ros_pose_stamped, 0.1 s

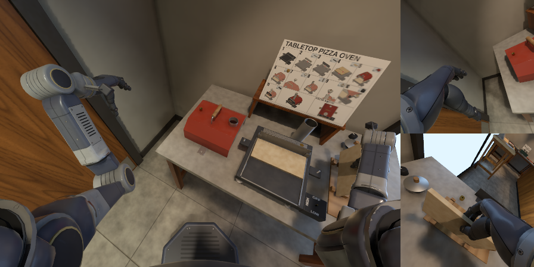R 384 -687 137, 13 1 -99, -37 -93 -6, 6, tips 18 34 125, 27 56 126, 5 55 125, -13 53 122, -28 52 110. L 550 293 376, 20 -3 -98, -96 17 -21, 96, tips 15 12 123, 21 -106 124, 4 -106 125, -13 -107 122, -28 -104 102. Base. Head 0 53. Camera 109 -3 762, 59 0 -80, 0 -100 0
right_pose: {position: {x: 0.3836, y: -0.6865, z: 0.1368}, orientation: {x: -0.980, y: 0.188, z: -0.063, w: 0.018}}
right_gripper: {position: 0.0060}
right_thumb: {thumb_x: 0.0180, thumb_y: 0.0343, thumb_z: 0.1249}
right_index: {index_x: 0.0268, index_y: 0.0559, index_z: 0.1261}
right_middle: {middle_x: 0.0049, middle_y: 0.0548, middle_z: 0.1246}
right_ring: {ring_x: -0.0131, ring_y: 0.0527, ring_z: 0.1220}
right_little: {little_x: -0.0281, little_y: 0.0520, little_z: 0.1095}
left_pose: {position: {x: 0.5499, y: 0.2927, z: 0.3764}, orientation: {x: -0.640, y: 0.761, z: -0.079, w: 0.067}}
left_gripper: {position: 0.0960}
left_thumb: {thumb_x: 0.0150, thumb_y: 0.0120, thumb_z: 0.1231}
left_index: {index_x: 0.0211, index_y: -0.1057, index_z: 0.1242}
left_middle: {middle_x: 0.0040, middle_y: -0.1062, middle_z: 0.1253}
left_ring: {ring_x: -0.0125, ring_y: -0.1069, ring_z: 0.1215}
left_little: {little_x: -0.0281, little_y: -0.1044, little_z: 0.1022}
base: {forward: 0.0000, left: 0.0000, turn_left: 0.000}
head: {pan: 0.001, tilt: 0.932}

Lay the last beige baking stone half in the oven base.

right_pose: {position: {x: 0.3826, y: -0.6866, z: 0.1772}, orientation: {x: -0.980, y: 0.188, z: -0.063, w: 0.018}}
right_gripper: {position: 0.0000}
right_thumb: {thumb_x: 0.0180, thumb_y: 0.0668, thumb_z: 0.1097}
right_index: {index_x: 0.0199, index_y: 0.0370, index_z: 0.1180}
right_middle: {middle_x: 0.0049, middle_y: 0.0479, middle_z: 0.1212}
right_ring: {ring_x: -0.0120, ring_y: 0.0478, ring_z: 0.1199}
right_little: {little_x: -0.0275, little_y: 0.0514, little_z: 0.1090}
left_pose: {position: {x: 0.5492, y: 0.2941, z: 0.3763}, orientation: {x: -0.640, y: 0.761, z: -0.079, w: 0.067}}
base: {forward: -0.0001, left: 0.0000, turn_left: 0.000}
head: {pan: 0.003, tilt: 0.931}
